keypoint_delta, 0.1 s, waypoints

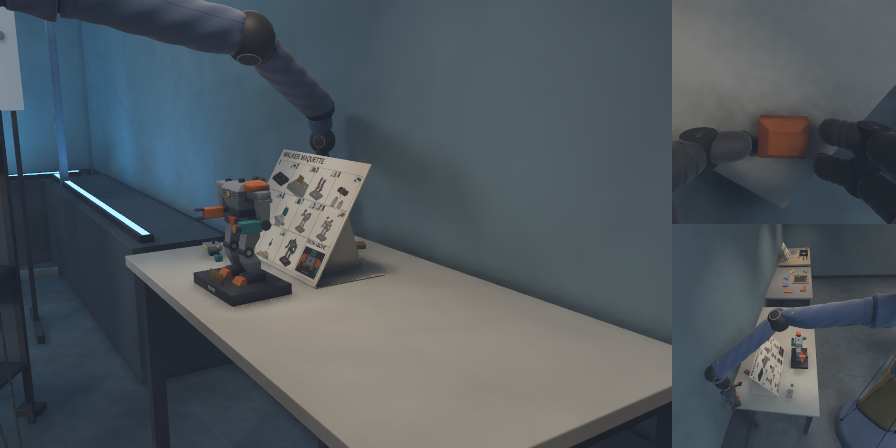R -50 420 1883, -4 100 1, -90 -4 42, 49, tips 0 -36 160, 15 35 162, -15 35 161. Base. Camera 437, 0 21 98, 100 0 0

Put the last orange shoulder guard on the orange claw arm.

R500511499506499499497499502t500500500i500500500m500499500 B499500500
